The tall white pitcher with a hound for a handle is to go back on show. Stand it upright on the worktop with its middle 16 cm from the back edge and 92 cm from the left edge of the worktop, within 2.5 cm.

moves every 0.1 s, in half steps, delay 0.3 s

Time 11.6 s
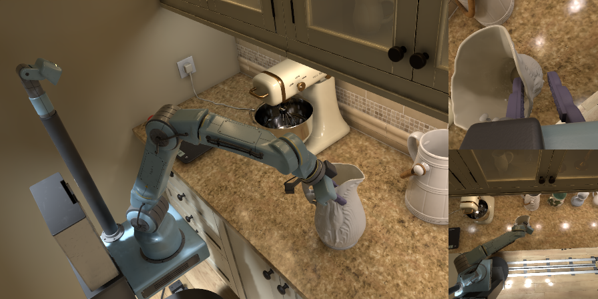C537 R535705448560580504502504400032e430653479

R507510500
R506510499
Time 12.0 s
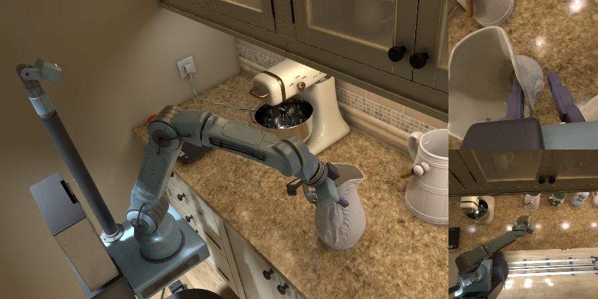C537 R536707448560580504502504400032e431654479

hold
hold
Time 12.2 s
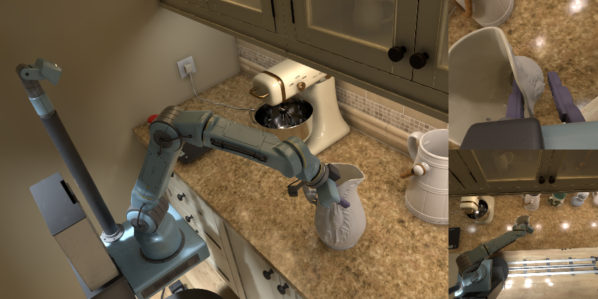C537 R537708448560580504502504400032e432655479

R500500500500500500468
R499500497
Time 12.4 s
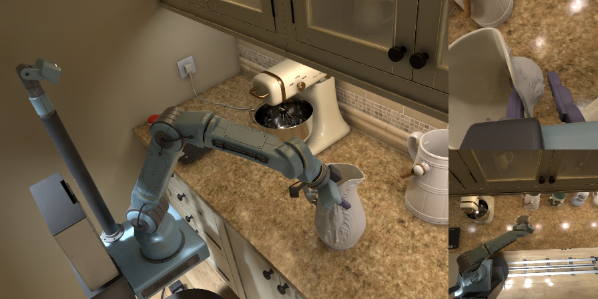C537 R537709448560580504502504400032e433655479

hold
R499500497
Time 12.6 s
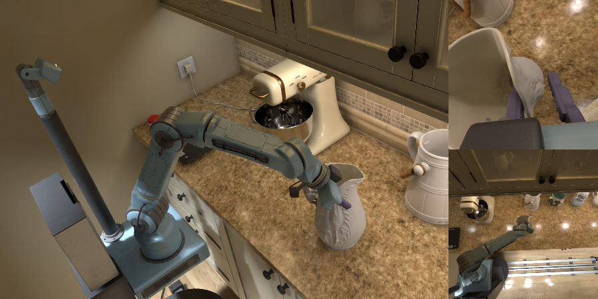C537 R537709448560580504502504400032e433655479

hold
hold
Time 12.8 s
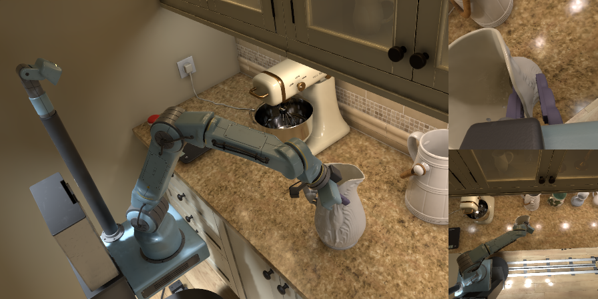C537 R537709448560580504502504400011e433655478

hold
hold
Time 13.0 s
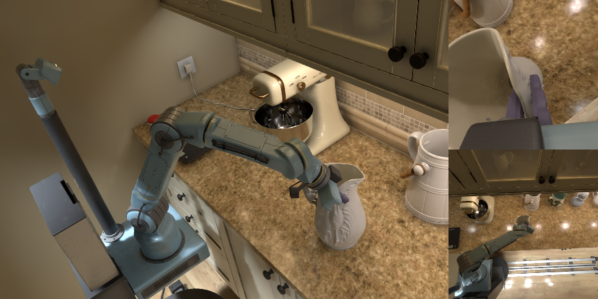C537 R537709448560580504502503400009e433655478

R500498500
R500496500
R500492500
R500488500
R499482502
R498478503
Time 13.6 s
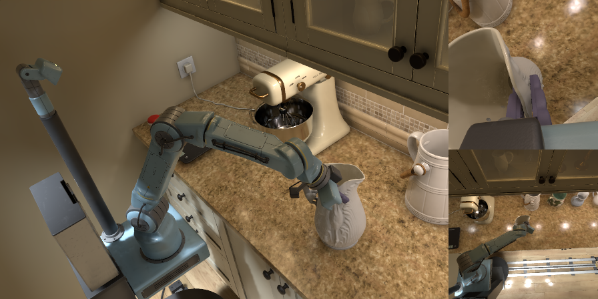C537 R537709448560580503502503400009e433655479

R498478503
R498474503
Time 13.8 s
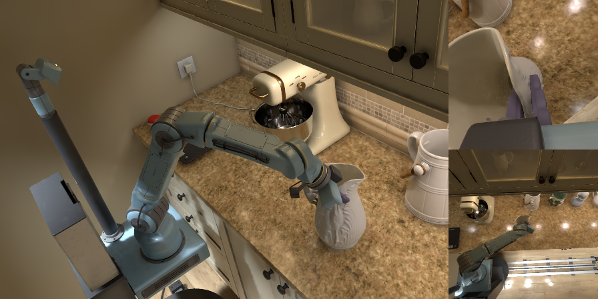C537 R537709448560580503502503400009e433655479

R498476503
R498482503
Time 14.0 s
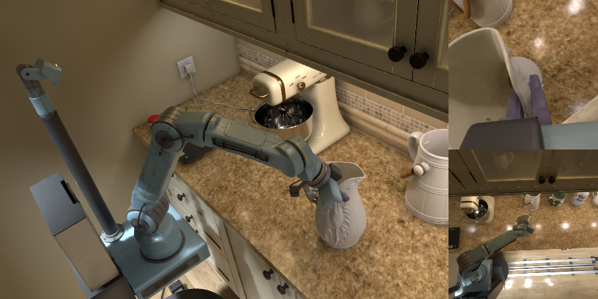C537 R537707448560580503502503400009e433655479

R500488504504502500500
hold
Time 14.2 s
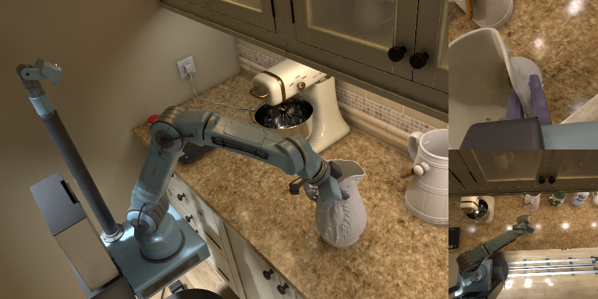C537 R537705448560580503502503400009e432655479

hold
hold
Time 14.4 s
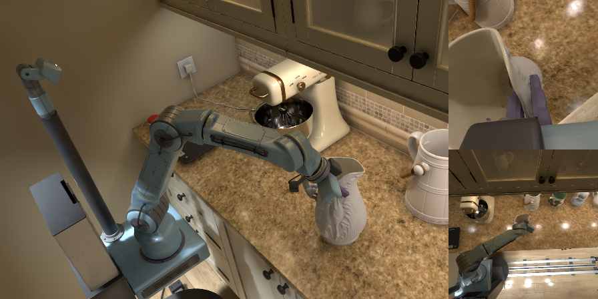C537 R537704448560580503502503400009e432655479

R499494502
R500494507
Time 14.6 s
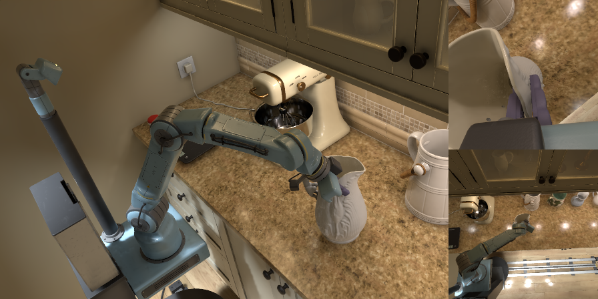C537 R538703449560580503501503400009e432655480

R504496512
R505496518
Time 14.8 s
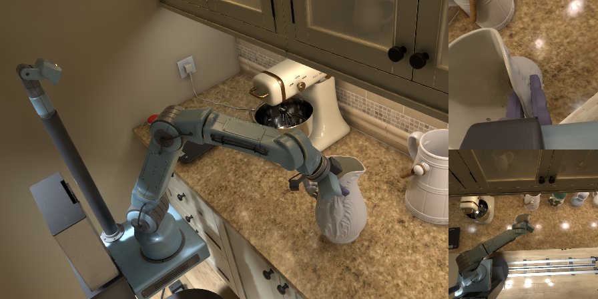C537 R538703449560580503501503400009e432655480

R508494521504498500500
R511492528
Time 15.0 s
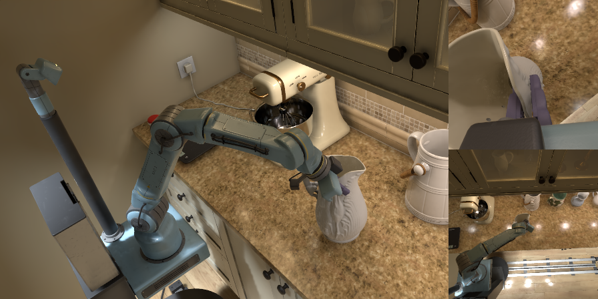C537 R538703450560580503501503400009e433655480

R513494532
R514494535
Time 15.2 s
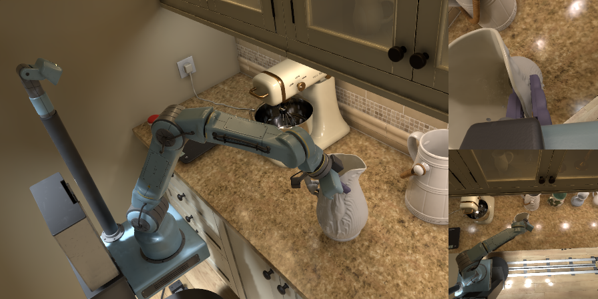C537 R539703451560580503501503400009e433655481

R516494538
R517494541
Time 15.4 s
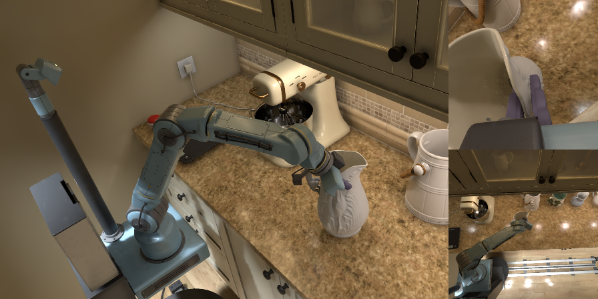C537 R541703455560580504502504400009e434655481

R519496545
R520496548
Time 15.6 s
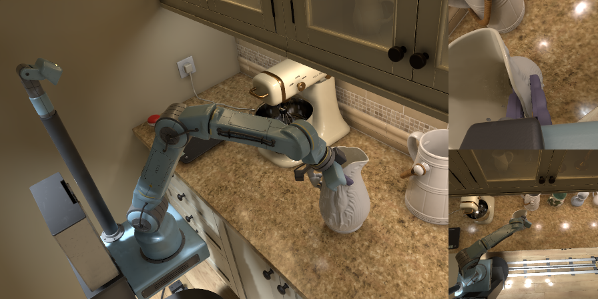C537 R543703458560580504502504400009e435655483

R521494549
R519492552
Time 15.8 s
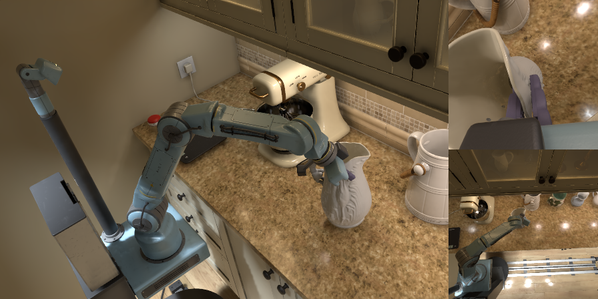C537 R545703463560580504502504400009e436656485

R519492552
R524494553
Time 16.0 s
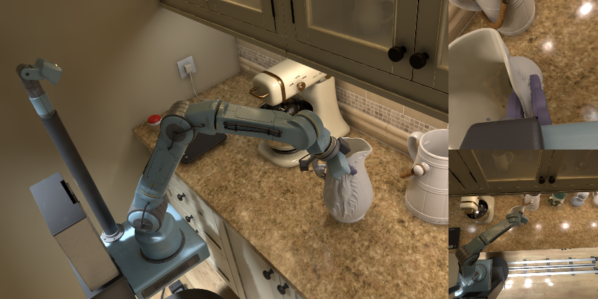C537 R548703468560580504502504400009e438657487

R525496554
R522494554
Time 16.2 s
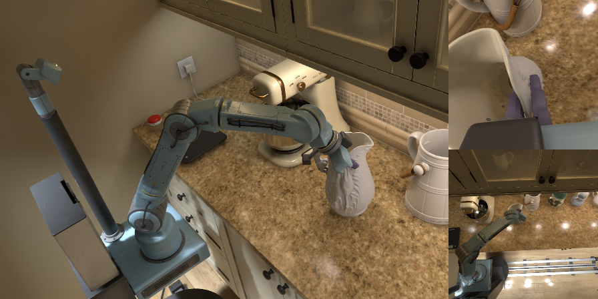C537 R550703474560580504502504400009e439657489

R520494555
R524496553
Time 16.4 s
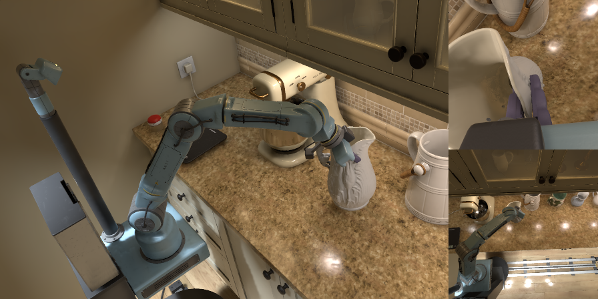C537 R553703480560580504502504400009e441659492

R525496551
R522498552
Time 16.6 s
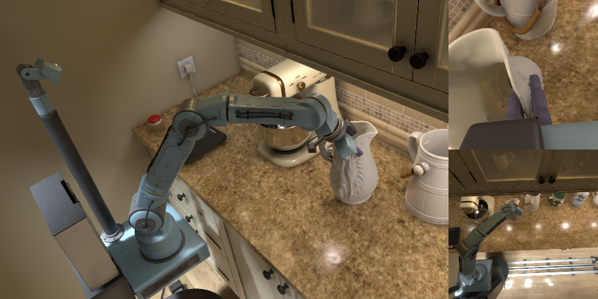C537 R556703486560580504502504400009e444660495

R520496551
R520496548
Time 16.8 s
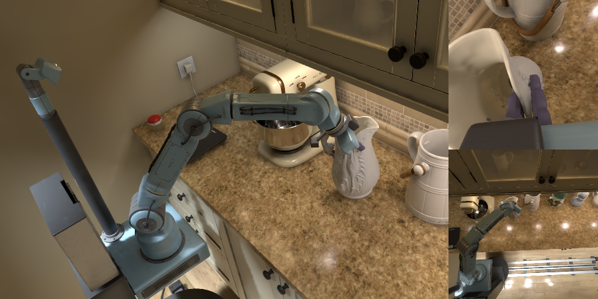C537 R559703491560580504502504400009e446662497

R519496545
R517498544
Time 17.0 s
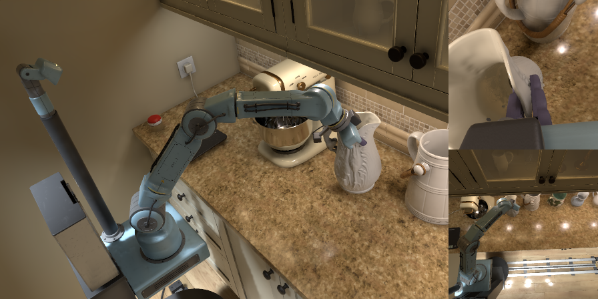C537 R561704497560580504502504400009e448664500

R516496538
R514496535
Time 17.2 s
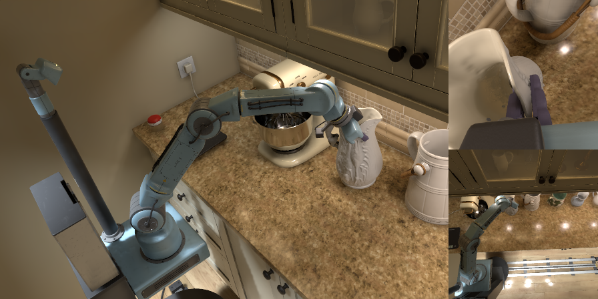C537 R564704502560580504502504400009e451666502

R511496531
R509498527
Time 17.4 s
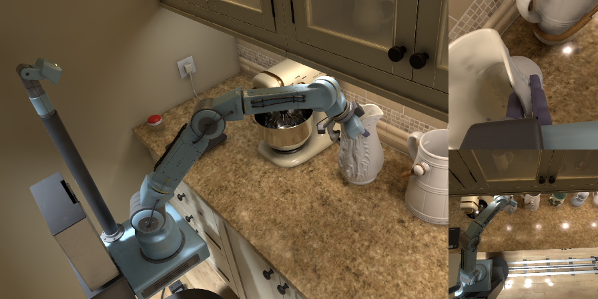C537 R566704507560580504502504400009e453668505

R508500521
R505500518
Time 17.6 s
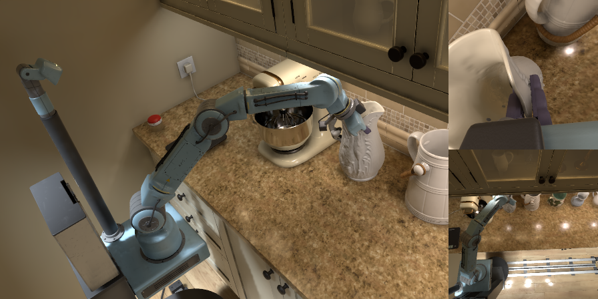C537 R568704510560580504502504400009e455671507

R502500511
R500498504
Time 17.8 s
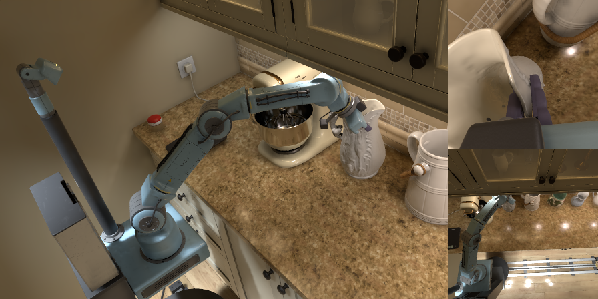C537 R569705513560580504502504400009e457672508

R499498502
hold
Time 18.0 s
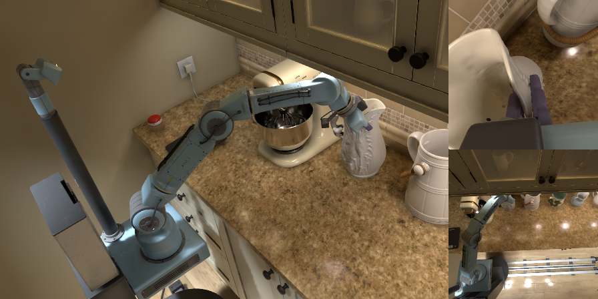C537 R570706515560580504502504400009e458674509

hold
hold
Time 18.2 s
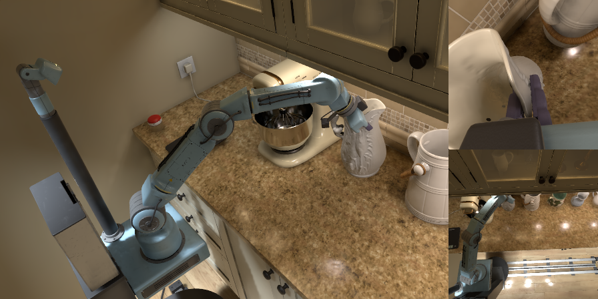C537 R570706515560580504502504400009e458674509

hold
hold
R496492500
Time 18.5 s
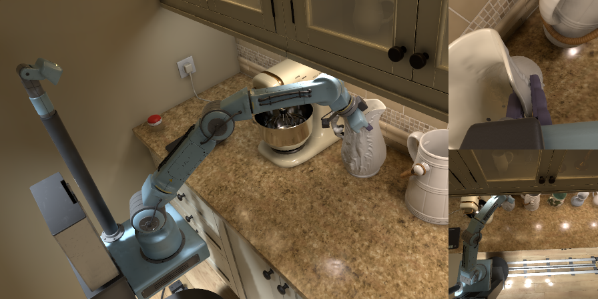C537 R570706515560580504502504400009e458674509

hold
hold
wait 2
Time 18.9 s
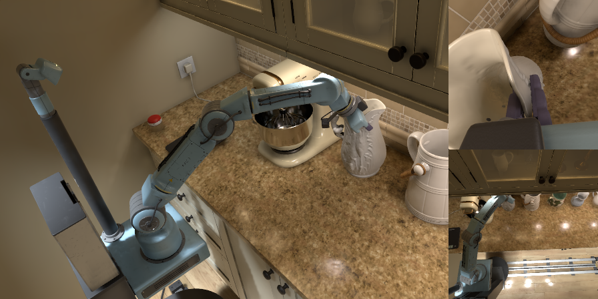C537 R570706515560580504502504400009e458674509

R496498500
R497500501
R497500501
R497500501
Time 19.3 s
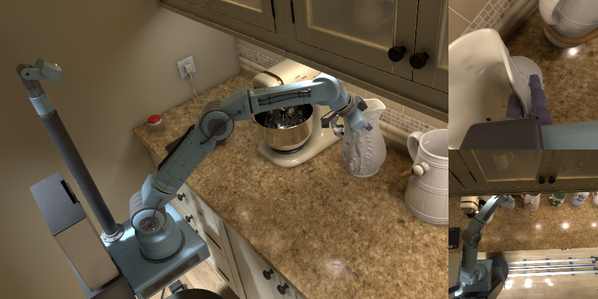C537 R570706515560580504502504400009e458674509

R496500500
R494498501
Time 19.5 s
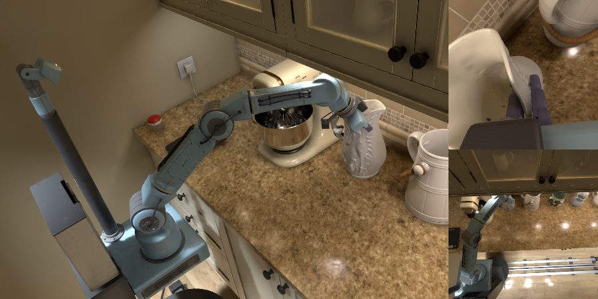C537 R570707515560580504502504400009e458674509

R496498502
R497496501
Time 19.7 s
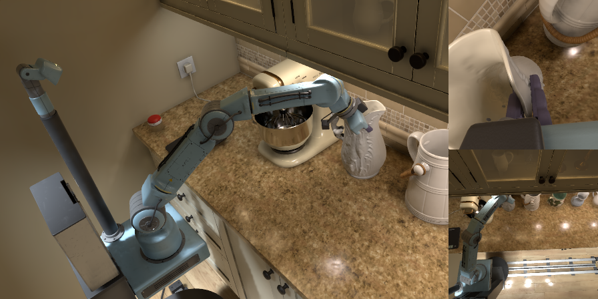C537 R570708515560580504502504400009e458674510

R498496499
R498496499
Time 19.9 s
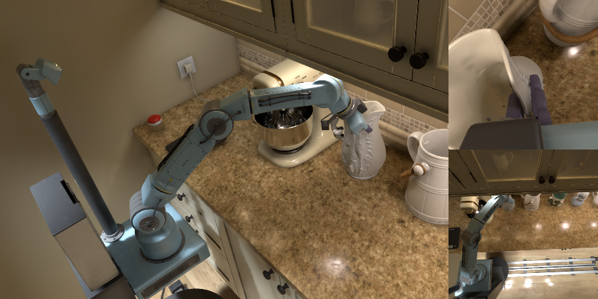C537 R570708515560580504502504400009e458674510

R497498501
hold
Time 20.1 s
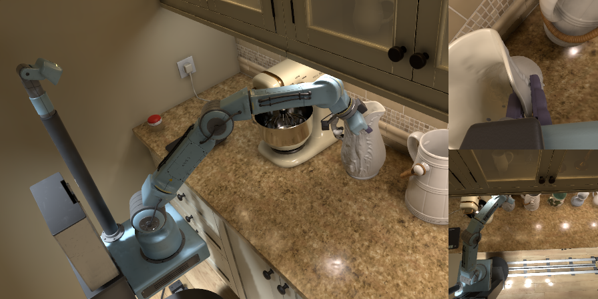C537 R570709515560580504502504400009e458674510

R497498501
R497500501
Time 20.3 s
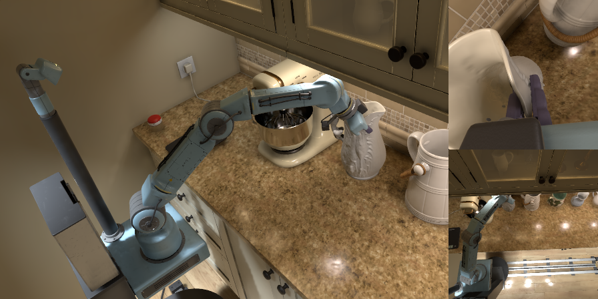C537 R570709515560580504502504400009e458674510

R497502501
R497494501
hold
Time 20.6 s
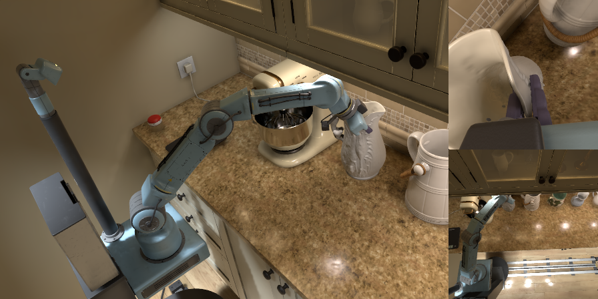C537 R570709515560580504502504400009e458674510

hold
hold
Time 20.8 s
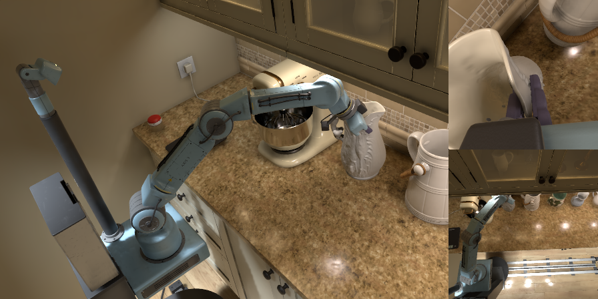C537 R570709515560580504502504400009e458674509

hold
hold
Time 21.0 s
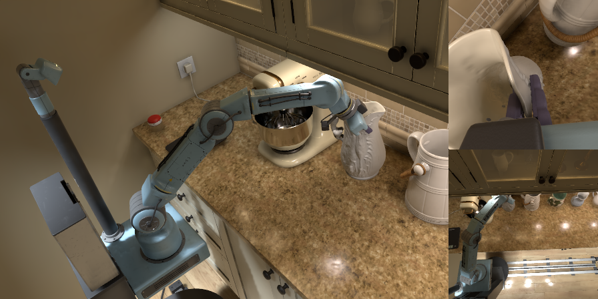C537 R570709515560580504502504400009e458674510

R498494499
R500496500
hold
R499498502
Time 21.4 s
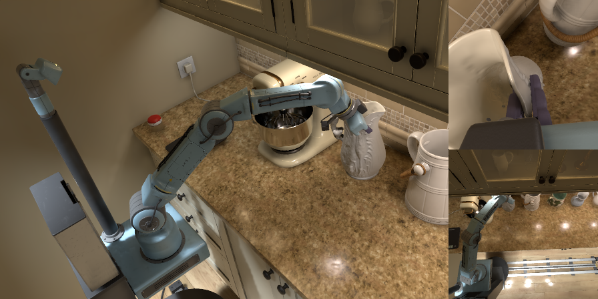C537 R570709515560580504502504400009e458674510

hold
hold
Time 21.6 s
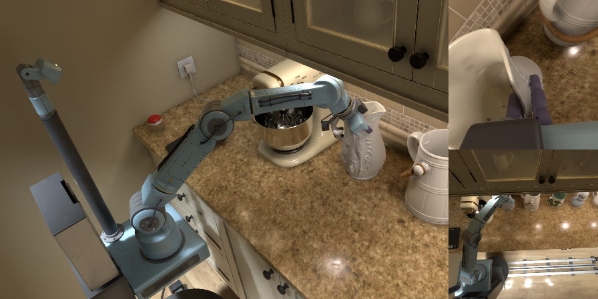C537 R570709515559580504502504400009e458674509

R501502503499502497523
hold
R498502506503500499500
R500502504
